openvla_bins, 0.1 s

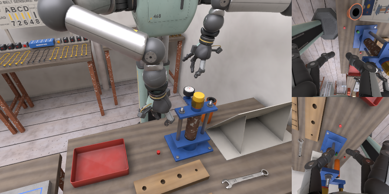R 65 93 683, 16 68 72, -72 -42 56, 28, tips 0 -24 145, 23 102 130, 0 22 146, -23 102 130. L 237 -121 817, -14 77 63, 15 64 -75, 28, tips 0 24 145, 23 -103 129, 0 -22 146, -23 -103 129. Base. Camera 734, -3 -78 -62

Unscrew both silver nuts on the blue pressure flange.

130 123 126 129 129 127 57 128 128 128 128 128 128 128 128 128 128 128 128 130 132 121 128 131 133 57 128 128 128 128 128 128 128 128 128 128 128 128 128 128 128
